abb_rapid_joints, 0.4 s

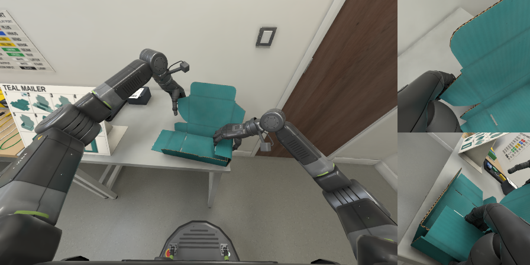R joints 41 40 -37 108 80 -73 -33, 436 -111 907, 6 14 -99, 22 96 15, 57, tips 15 11 124, 21 84 125, 5 82 125, -12 86 121, -28 87 108. L joints 83 23 -66 69 76 -85 31, 577 90 1001, -37 -11 -92, -90 28 33, 84, tips 15 3 124, 21 -97 125, 4 -97 125, -13 -97 122, -28 -97 106. Torso joints 295. Base. Camera 91 1 1384, 67 1 -75, 1 -100 0
T_ROB_R: MoveAbsJ [41.1,39.9,-36.9,107.6,80.4,-72.8,-33.4], vmax, fine, tool0;
T_ROB_R: g_MoveTo 57.1;
T_ROB_R: Set_thumb [14.9,10.9,124.5];
T_ROB_R: Set_index [21.3,84.4,125.0];
T_ROB_R: Set_middle [4.6,81.6,125.0];
T_ROB_R: Set_ring [-12.0,86.1,121.5];
T_ROB_R: Set_little [-27.7,86.9,107.5];
T_ROB_L: MoveAbsJ [83.4,23.1,-66.0,68.6,76.2,-85.1,30.7], vmax, fine, tool0;
T_ROB_L: g_MoveTo 84.3;
T_ROB_L: Set_thumb [14.7,2.5,124.1];
T_ROB_L: Set_index [21.0,-96.6,124.9];
T_ROB_L: Set_middle [4.2,-96.8,125.2];
T_ROB_L: Set_ring [-12.7,-97.2,121.6];
T_ROB_L: Set_little [-27.7,-96.9,106.2];
Set_torso [295.4];
Set_base [0.0,0.0,0.0];

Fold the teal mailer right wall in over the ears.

T_ROB_R: MoveAbsJ [41.0,39.7,-37.2,106.6,80.8,-73.2,-33.5], vmax, fine, tool0;
T_ROB_R: g_MoveTo 42.2;
T_ROB_R: Set_thumb [14.9,26.7,122.9];
T_ROB_R: Set_index [20.4,73.3,124.3];
T_ROB_R: Set_middle [4.6,81.0,124.9];
T_ROB_R: Set_ring [-11.7,82.6,121.3];
T_ROB_R: Set_little [-27.5,80.7,108.7];
T_ROB_L: MoveAbsJ [83.3,23.0,-66.0,68.8,76.1,-85.0,31.0], vmax, fine, tool0;
T_ROB_L: g_MoveTo 84.2;
T_ROB_L: Set_thumb [14.8,2.8,124.1];
T_ROB_L: Set_index [21.0,-97.2,124.9];
T_ROB_L: Set_middle [4.1,-97.3,125.2];
T_ROB_L: Set_ring [-12.7,-97.4,121.6];
T_ROB_L: Set_little [-27.7,-97.7,106.1];
Set_base [-0.1,0.0,0.0];
